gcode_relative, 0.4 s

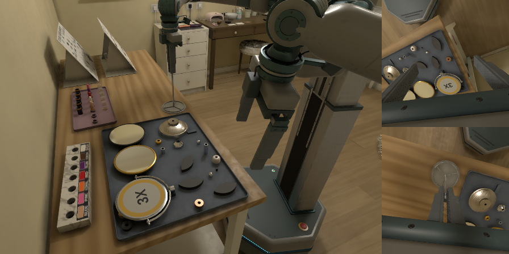R 552 -177 196, 0 0 -100, -38 93 0, 7. L 409 452 288, 7 -17 -98, 4 98 -17, 128. Base. Camera 583 848 614, -9 -81 -58, -99 11 0

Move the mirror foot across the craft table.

T1 G91 G1 X0.3 Y0.0 Z-0.2 A0.0 B0.0 C0.0 S0.5
T2 G91 G1 X27.4 Y-50.4 Z-23.1 A0.7 B-2.5 C-7.9 S128.0
